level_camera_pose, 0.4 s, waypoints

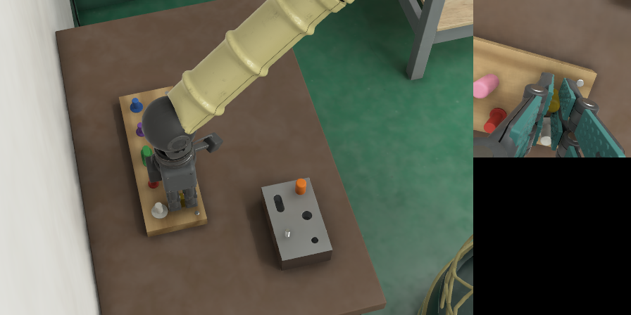R -119 1232 693, 0 100 0, 23 0 -97, 10. Camera 2097, -1 85 53, 100 2 0
R470808423500600500523500403010

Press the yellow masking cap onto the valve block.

R470806423500600500522500403000
